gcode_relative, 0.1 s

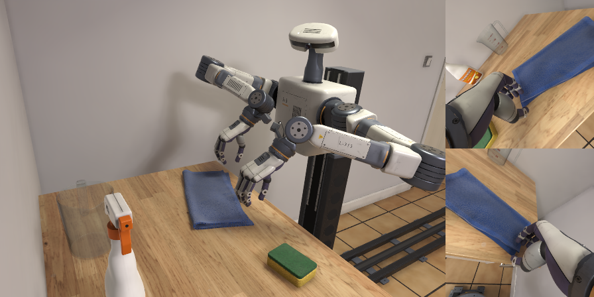R 436 84 70, -2 0 -100, 98 -20 -2, 32, tips 15 23 124, 21 70 126, 4 71 125, -13 71 121, -28 73 109. L 493 332 70, -2 0 -100, -98 20 2, 32, tips 15 -23 124, 21 -70 126, 4 -71 125, -13 -71 122, -28 -73 109. Camera 915 981 521, -41 -83 -38, -90 43 4

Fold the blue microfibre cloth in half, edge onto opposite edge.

T1 G91 G1 X3.7 Y-1.0 Z-2.3 A0.2 B0.3 C0.0 S31.8
T2 G91 G1 X4.2 Y-0.5 Z-2.1 A0.2 B0.3 C0.0 S32.2
